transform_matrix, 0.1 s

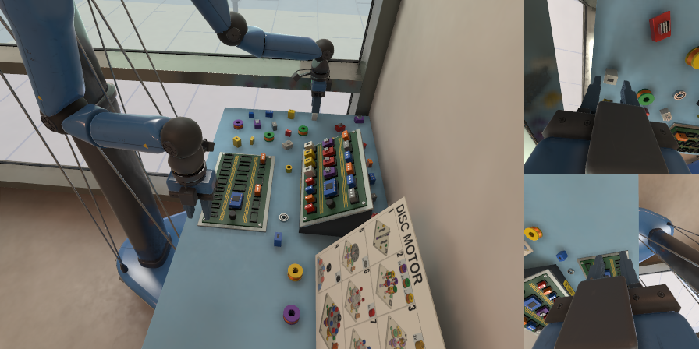R 255 -277 168, 0 0 -100, -100 1 0, 30. L 547 355 59, 0 0 -100, 1 -100 0, 38. Base. Camera 452 -717 761, -8 69 -72, 99 10 0
right matrix: -0.006 -1.000 0.000 0.255 -1.000 0.006 -0.002 -0.277 0.002 0.000 -1.000 0.168; gripper: 0.030
left matrix: 1.000 0.008 0.003 0.547 0.008 -1.000 -0.003 0.355 0.003 0.003 -1.000 0.059; gripper: 0.038
base: 0.000 0.000 0.000

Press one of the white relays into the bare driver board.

right matrix: -0.007 -1.000 -0.002 0.255 -1.000 0.007 -0.003 -0.276 0.003 0.002 -1.000 0.168
left matrix: 1.000 0.008 0.003 0.547 0.008 -1.000 -0.003 0.355 0.003 0.003 -1.000 0.058
